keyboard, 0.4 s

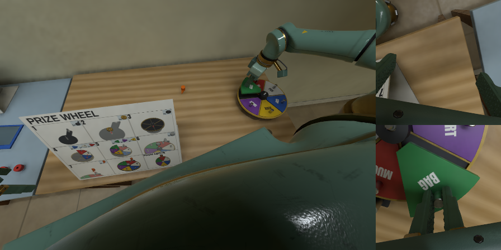R 294 470 447, -9 100 3, -68 -4 -73, 13. L -548 442 15, 0 100 0, -91 0 41, 110. Base. Camera 568, 0 90 43, 100 0 0

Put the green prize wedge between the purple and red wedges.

R> d1 f30 s1 i1 x13
